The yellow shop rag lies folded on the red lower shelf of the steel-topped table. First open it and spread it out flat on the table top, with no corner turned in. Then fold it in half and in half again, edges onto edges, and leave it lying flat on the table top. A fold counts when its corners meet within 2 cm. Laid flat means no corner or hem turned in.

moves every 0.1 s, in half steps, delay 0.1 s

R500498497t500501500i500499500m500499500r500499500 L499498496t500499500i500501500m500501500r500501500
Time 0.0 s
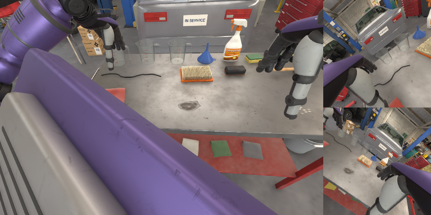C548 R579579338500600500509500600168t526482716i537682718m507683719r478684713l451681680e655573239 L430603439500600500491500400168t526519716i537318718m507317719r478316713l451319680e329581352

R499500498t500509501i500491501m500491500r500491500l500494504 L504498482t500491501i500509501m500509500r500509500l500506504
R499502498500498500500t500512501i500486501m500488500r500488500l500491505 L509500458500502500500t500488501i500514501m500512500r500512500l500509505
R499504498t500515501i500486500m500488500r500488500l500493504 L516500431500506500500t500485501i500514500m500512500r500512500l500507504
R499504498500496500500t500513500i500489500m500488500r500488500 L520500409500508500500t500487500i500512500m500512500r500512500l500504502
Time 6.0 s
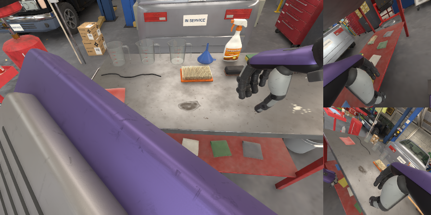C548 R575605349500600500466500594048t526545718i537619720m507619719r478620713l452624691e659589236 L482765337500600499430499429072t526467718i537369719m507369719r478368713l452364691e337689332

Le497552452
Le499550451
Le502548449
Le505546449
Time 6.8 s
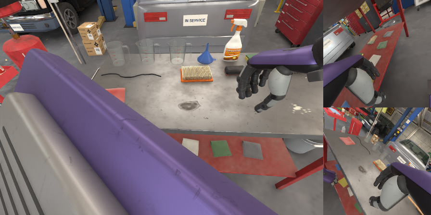C548 R575605349500600500466500594048t526545718i537619720m507619719r478620713l452624691e659589236 L482765337500600499430500429072t526467718i537369719m507369719r478368713l452364691e337710310

Le517540445
Le522550429
Le523544436
Le523534443
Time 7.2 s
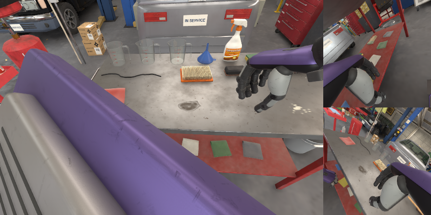C548 R575605349500600500466500594048t526545718i537619720m507619719r478620713l452624691e659588236 L482765337501600499430499429072t526467718i537369719m507369719r478368713l452364691e339719298

Le526532444
Le528530444
Le530530443
Le533526443
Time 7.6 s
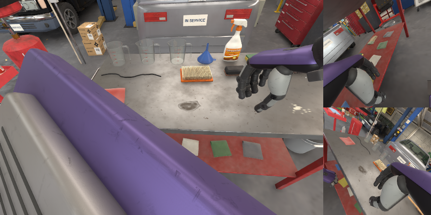C548 R575605349500600500466500594048t526545718i537619720m507619719r478620713l452624691e659588236 L482765337501600499430500429072t526467718i537369719m507369719r478368713l452364691e344726286

Le536524444
Le537522443
Le547526426
Le546522434
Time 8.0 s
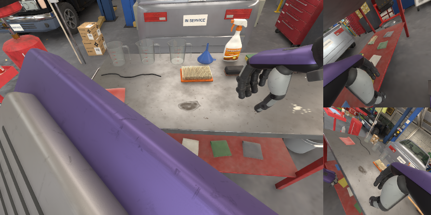C548 R575605349500600500466500594048t526545718i537619720m507619719r478620713l452624691e659588236 L482765337501600498430500429072t526467718i537369719m507369719r478368713l452364691e350731274

Le535512457
hold
hold
hold
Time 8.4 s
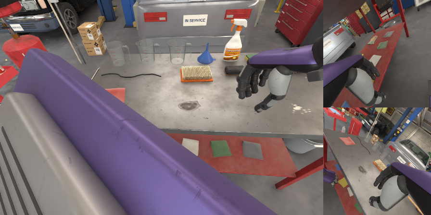C548 R575605349500600500466500594048t526545718i537619720m507619719r478620713l452624691e659588236 L482765337501600500430500429072t526467718i537369719m507369719r478368713l452364691e356734263

L501506519501498502500
L505516544501496502500
L507524570500494500500e519490543
L510528584500492500500e503480575
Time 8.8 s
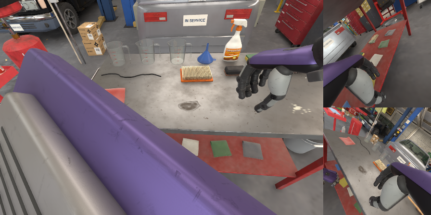C548 R575605349500600500466500594048t526545718i537619720m507619719r478620713l452624691e659588236 L483767342500600500431500428072t526467718i537369719m507369719r478368713l452364691e358734265

L510530594502490499500e502474580
L509532600503490498500e514478559
L511534596504490495500e522484543
L510536594506492495500
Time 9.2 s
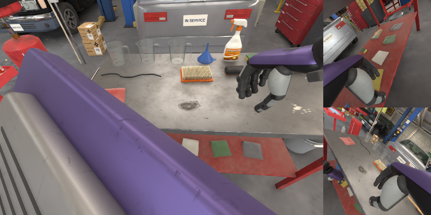C548 R575605349500600500466500594048t526545718i537619720m507619719r478620713l452624691e659588236 L485775361497600498435497424072t526467718i537369719m507369719r478368713l452364691e361729280

L506542590506494495500
L506542580
L503534562
L501522542
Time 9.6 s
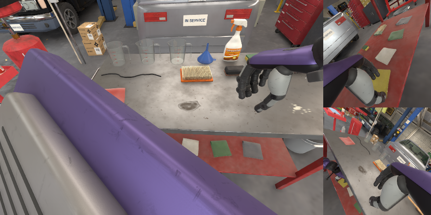C548 R575605349500600500466500594048t526545718i537619720m507619719r478620713l452624691e659588236 L487785383497600497438496422072t526467718i537369719m507369719r478368713l452364691e367725289

L501510522
hold
hold
hold
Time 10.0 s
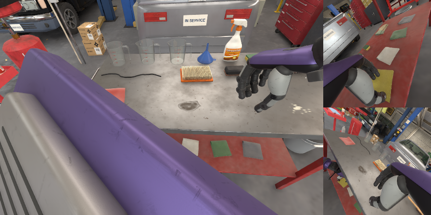C548 R575605349500600500466500594048t526545718i537619720m507619719r478620713l452624691e659588236 L487788387499600499438499421072t526467718i537369719m507369719r478368713l452364691e368724291

hold
hold
hold
L499496498
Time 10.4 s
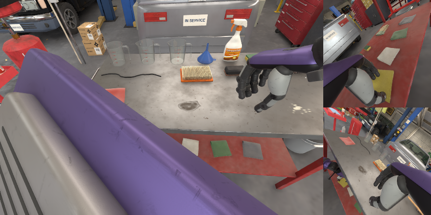C548 R575605349500600500466500594048t526545718i537619720m507619719r478620713l452624691e659588236 L487788387499600501439500421072t526467718i537369719m507369719r478368713l452364691e367725290

hold
L500498497
hold
L499500498
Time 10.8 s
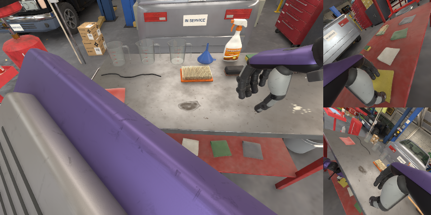C548 R575605349500600500466500594048t526545718i537619720m507619719r478620713l452624691e659588236 L487788387500600501439500421072t526467718i537369719m507369719r478368713l452364691e367725290

L498508501
L498516501500498500500
L500522500
L500520500
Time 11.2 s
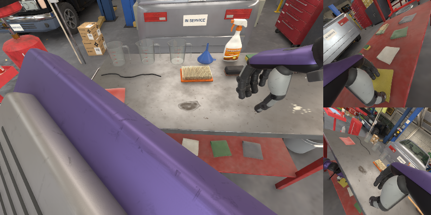C548 R575605349500600500466500594048t526545718i537619720m507619719r478620713l452624691e659588236 L487790387499600500439500421072t526467718i537369719m507369719r478368713l452364691e368725289

L497518500
L497518500
hold
L499504498
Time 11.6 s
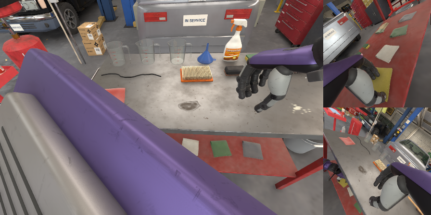C548 R575605349500600500466500594048t526545718i537619720m507619719r478620713l452624691e659588236 L487794387499600500439500421072t526468717i537369719m507369719r478368713l452364691e368726289

hold
hold
L499500498
L499496498
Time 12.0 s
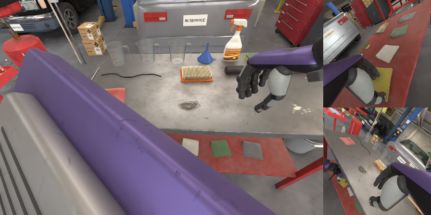C548 R575605349500600500466500594048t526545718i537619720m507619719r478620713l452624691e659588236 L487794387499600500439500421072t526468717i537369719m507369719r478368713l452364691e368726289

L499496498
hold
hold
hold
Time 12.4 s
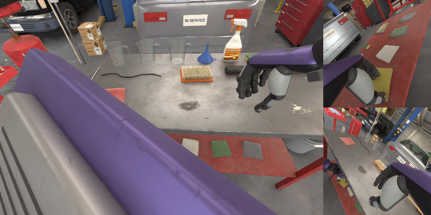C548 R575605349500600500466500594048t526545718i537619720m507619719r478620713l452624691e659588236 L487794387499600500439500420072t526467717i537369719m507369719r478368713l452364691e368726288

Lt500495500i500505500m500505500r500505500l500504500
hold
Li500505500m500505500r500505500
Lt500496500i500505500m500505500r500505500l500504500
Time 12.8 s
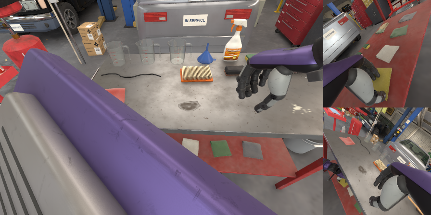C548 R575605349500600500466500594048t526545718i537619720m507619719r478620713l452624691e659588236 L487794387499600500439500420064t527463718i537374719m507373719r478372713l452368691e368726288

Li500505500m500505500r500505500
Lt500496500i500505500m500505500r500505500l500504500
Lt500496500i500505500m500505500r500505500l500504500
Lt499496500i500505500m500505500r500505500l500504500
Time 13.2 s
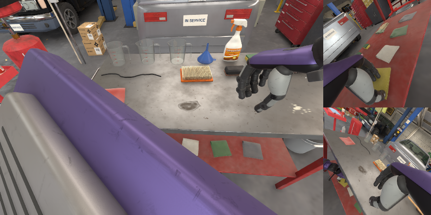C548 R575605349500600500466500594048t526545718i537619720m507619719r478620713l452624691e659588236 L487794387499600500439500420054t527460718i537379719m507379719r478378713l452372691e368726288

Lt499496500i500505500m500505500r500505500l500504500
Lt500496500i500505500m500505500r500505500l500505500
Lt500496500i500505500m500505500r500505500l500505500
Lt500495500i500505500m500505500r500505500l500505500
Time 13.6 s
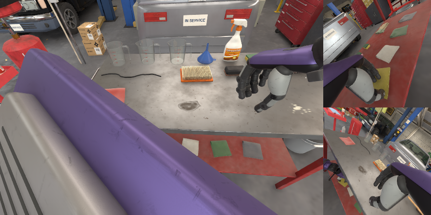C548 R575605349500600500466500594048t526545718i537619720m507619719r478620713l452624691e659588236 L487794387499600500439500420045t526456718i537385719m507385719r478383713l452377691e368726288

Lt500495500i500505500m500505500r500505500l500505500
Lt500495500i500505500m500505500r500505500l500505500
Lt500495500i500505500m500505500r500505500l500505500
Lt500495500i500505500m500505500r500505500l500505500
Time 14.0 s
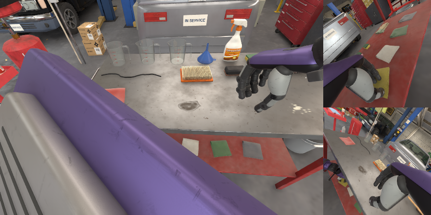C548 R575605349500600500466500594048t526545718i537619720m507619719r478620713l452624691e659588236 L487794387499600500439500420032t527450718i537392719m507392719r478390713l452384691e368726288

Lt500495500i500505500m500505500r500505500l500506500
Lt500495500i500505500m500505500r500505500l500506500
Lt500494500i500506500m500505500r500506500l500506500
Lt499494500i500506500m500505500r500506500l500506500
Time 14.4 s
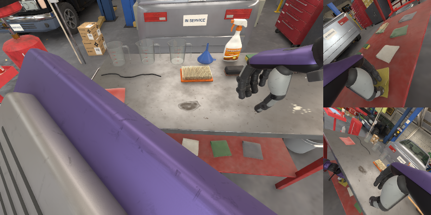C548 R575605349500600500466500594048t526545718i537619720m507619719r478620713l452624691e659588236 L487794387499600500439500420022t527445718i537397720m507397719r478395713l452390691e368726288

Lt499494500i500506500m500505500r500506500l500506500
Lt500494500i500506500m500505500r500506500l500506500
Lt500494500i500506500m500505500r500506500l500506500
Lt500493499i500507499m500505500r500506499l500506500
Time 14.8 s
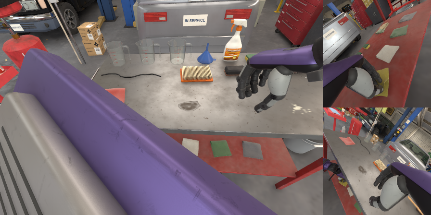C548 R575605349500600500466500594048t526545718i537619720m507619719r478620713l452624691e659588236 L487794387499600500439500420007t526438718i537405720m507404719r478403713l452399691e368726288

Lt500493499i500507499m500505500r500506499l500506500
Lt500494500m500505500r500506500l500506500
Lt500495500m500505500l500505500
Lt500494500
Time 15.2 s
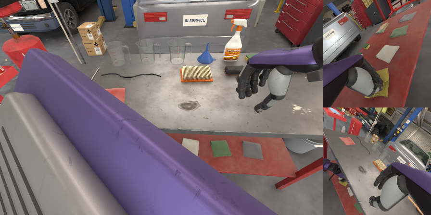C548 R575605349500600500466500594048t526545718i537619720m507619719r478620713l452624691e659588236 L487794387499600500439500420000t526432718i537411720m507411720r478410713l452406692e368726288

Lt500492499
Lt500492499
Lt501489496i499507498m500502499
Lt502480493i499513496m500505498
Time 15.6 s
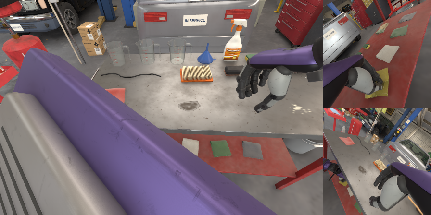C548 R575605349500600500466500594048t526545718i537619720m507619719r478620713l452624691e659588236 L487794387499600500439500420000t526429719i537409720m507413720r478412713l452409691e368726288

Lt503473489i498517493m500507496
hold
Li498516494
hold
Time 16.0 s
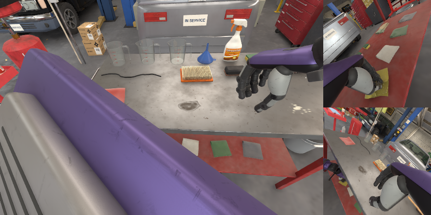C548 R575605349500600500466500594048t526545718i537619720m507619719r478620713l452624691e659588236 L487794387499600500439500420000t525426717i537410720m507415718r478412713l452409691e368726288

hold
hold
hold
hold
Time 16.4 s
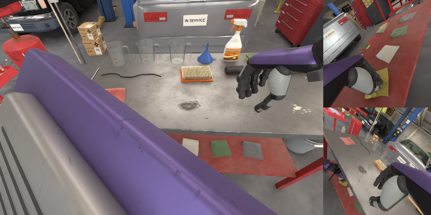C548 R575605349500600500466500594048t526545718i537619720m507619719r478620713l452624691e659588236 L487794387499600500439500420000t525426717i537410721m506415718r478412713l452409691e368726288

hold
hold
hold
hold
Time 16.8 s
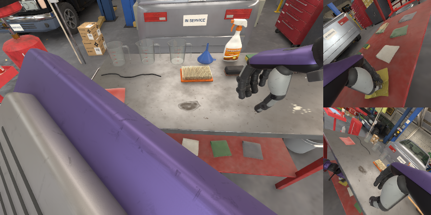C548 R575605349500600500466500594048t526545718i537619720m507619719r478620713l452624691e659588236 L487794387499600500439500420000t525426717i537410721m506415718r478412713l452409691e368726288

hold
hold
L500500500
L500502500
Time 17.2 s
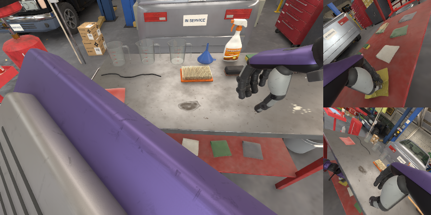C548 R575605349500600500466500594048t526545718i537619720m507619719r478620713l452624691e659588236 L487794387499600500439500420000t525426717i537410721m506415718r478412713l452409691e368726288

hold
L500502497
L499504498
L499504498
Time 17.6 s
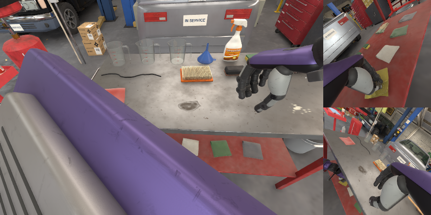C548 R575605349500600500466500594048t526545718i537619720m507619719r478620713l452624691e659588236 L487794388500600500439500421000t525426717i537410721m506415718r478412713l452409691e368726288

hold
hold
hold
hold
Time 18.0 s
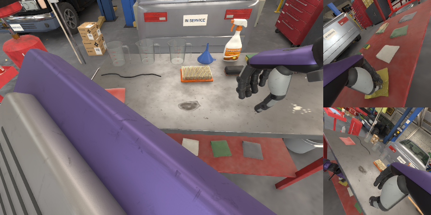C548 R575605349500600500466500594048t526545718i537619720m507619719r478620713l452624691e659588236 L487794388500600501439500421000t525426717i537410721m506415718r478412713l452409691e368726288

hold
hold
hold
hold
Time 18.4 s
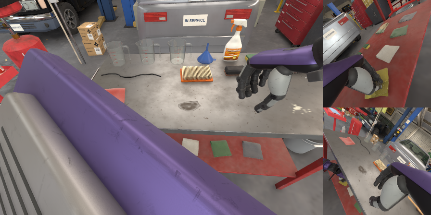C548 R575605349500600500466500594048t526545718i537619720m507619719r478620713l452624691e659588236 L487794388500600501439500421000t525426717i537410721m506415718r478412713l452409691e368726288

hold
hold
hold
hold
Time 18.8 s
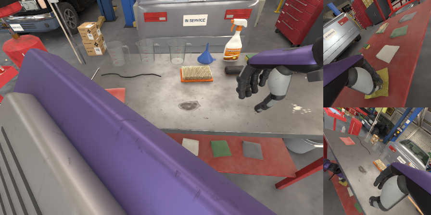C548 R575605349500600500466500594048t526545718i537619720m507619719r478620713l452624691e659588236 L487794388500600501439500421000t525426717i537410721m506415718r478412713l452409691e368726288

hold
hold
hold
hold
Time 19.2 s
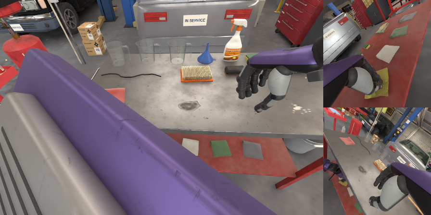C548 R575605349500600500466500594048t526545718i537619720m507619719r478620713l452624691e659588236 L487794388500600501439500421000t525426717i537410721m506415718r478412713l452409691e368726288

L504490502
L508474504
L510460507
L512452506
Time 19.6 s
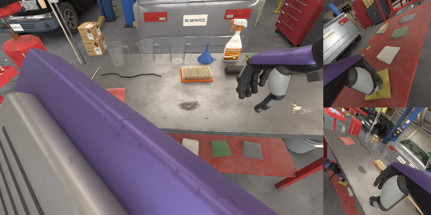C548 R575605349500600500466500594048t526545718i537619720m507619719r478620713l452624691e659588236 L488792388500600500439500420000t525426717i537410721m506415718r478412713l452409691e368725289

L512448506
L511442504e517484530
L510436503e515482531
L509434498t501502501i500499499m501494501r500496500l500496500e517482530
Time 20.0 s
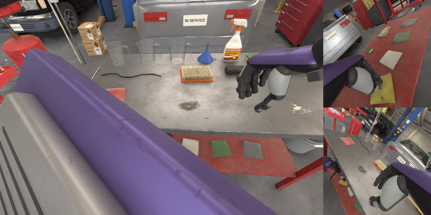C548 R575605349500600500466500594048t526545718i537619720m507619719r478620713l452624691e659588236 L490779390500600501440501420000t525426717i537410721m506415718r478412713l452409691e370724292

L509442498498500501500
L507454500t501501500
L503476500t501497499i499503499m500499500
Lt501496499i499504499
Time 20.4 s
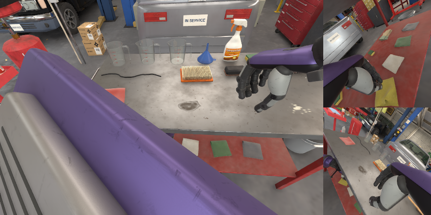C548 R575605349500600500466500594048t526545718i537619720m507619719r478620713l452624691e659588236 L492768390500600501440501420000t525428718i537407720m507409719r478408713l452405691e372722296

L499498498t501498500i500503499
hold
Lt501499499i500501499
hold
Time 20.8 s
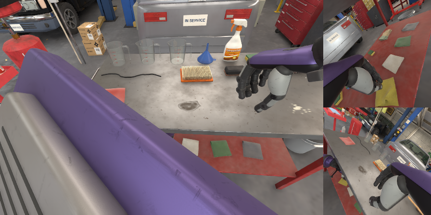C548 R575605349500600500466500594048t526545718i537619720m507619719r478620713l452624691e659588236 L492768390499600500440500420000t525427718i537408720m507409719r478408713l452405691e373721296

Li500502499
Lt501497499i500503499
L500500497l500499500
L499508498500494500500t501507501i500493501m500490501r499490501l499490501
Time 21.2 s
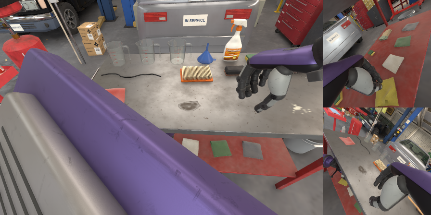C548 R575605349500600500466500594048t526545718i537619720m507619719r478620713l452624691e659588236 L492768390499600500440500420000t525427717i537408720m507409719r478408713l452405691e373721296

L494516499500490500500t501522502i501479502m500481501r499473501l496476501
L492522499500488500500t502530502i501469501m500459503r500465501l500468500
L492522499501488502500t500532499i499475499m500470500r501477499l501473499
L493522498501488502500t500521498i498485498m500481498r501487498l503485499
